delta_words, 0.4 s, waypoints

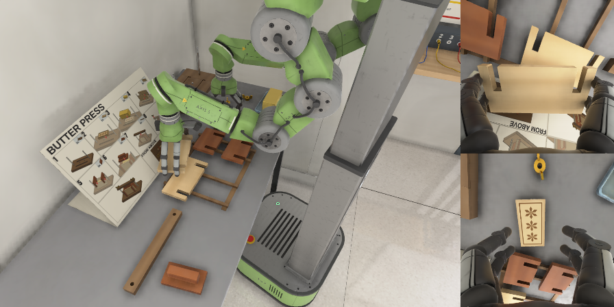R -20 752 919, 0 100 0, 100 0 -4, 82, tips 18 -49 147, 18 49 147, -18 49 147, -18 -49 147. L -173 739 680, 0 100 0, -7 0 -100, 126, tips 18 87 138, 18 -88 138, -18 -88 138, -18 87 138. Base. Camera 819, 0 74 68, 100 0 0

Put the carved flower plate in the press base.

R left 11 down 26 away 1 tipaway 0 open 1t500500500i500500500m500500500r500500500 L right 0 tipaway 0t500481508i500525510m500524510r500475510
